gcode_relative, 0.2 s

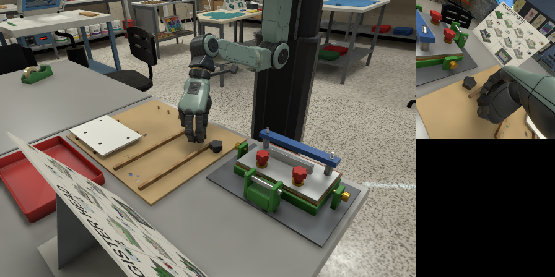R 504 -61 956, 1 1 -100, 98 21 1, 30, tips 18 31 148, 31 79 150, 8 81 150, -14 52 67. Base. Camera 1106 341 1399, -72 -45 -54, -51 86 -3

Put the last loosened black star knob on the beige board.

G91 G1 X0.0 Y-0.9 Z-8.4 A0.0 B0.0 C0.0 S14.9
